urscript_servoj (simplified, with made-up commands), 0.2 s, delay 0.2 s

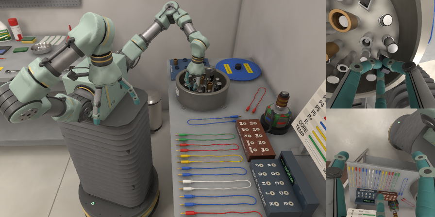R joints 166 51 -118 98 -112 162 66, 290 -319 1233, 0 0 -100, 0 100 0, 142, tips 0 -82 147, 71 41 147, -71 41 147. L joints -40 135 40 113 -79 81 -32, 421 265 953, -6 -8 -99, 59 -81 3, 5, tips 0 13 145, 5 -2 142, -11 -6 146. Torso joints 255. Base. Camera 667 -841 1707, -28 73 -63, 94 34 -2
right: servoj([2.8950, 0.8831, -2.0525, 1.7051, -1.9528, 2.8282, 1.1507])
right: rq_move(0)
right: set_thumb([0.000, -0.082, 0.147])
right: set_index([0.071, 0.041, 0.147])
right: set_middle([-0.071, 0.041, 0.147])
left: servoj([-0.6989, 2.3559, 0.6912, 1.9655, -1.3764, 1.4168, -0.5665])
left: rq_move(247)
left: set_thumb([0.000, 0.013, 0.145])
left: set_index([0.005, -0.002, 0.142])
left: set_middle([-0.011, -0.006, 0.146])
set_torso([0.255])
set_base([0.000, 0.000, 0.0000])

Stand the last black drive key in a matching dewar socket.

left: servoj([-0.7168, 2.3550, 0.6875, 1.9749, -1.3849, 1.3906, -0.5465])
left: rq_move(255)
left: set_thumb([-0.001, 0.001, 0.139])
left: set_index([0.002, 0.001, 0.140])
left: set_middle([0.000, 0.008, 0.137])
set_base([0.000, 0.000, -0.0001])
